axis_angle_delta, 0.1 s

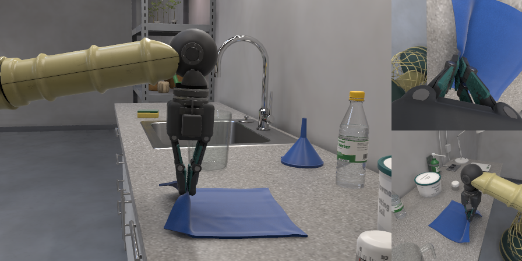R 492 -567 63, -1 4 -100, -11 -99 -4, 4. Camera -244 -425 298, 96 -21 -18, -21 -98 1

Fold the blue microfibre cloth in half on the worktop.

position: 0.0 0.0 0.0; rotation: 0.92 0.13 0.38 0.1; gripper: 0.0
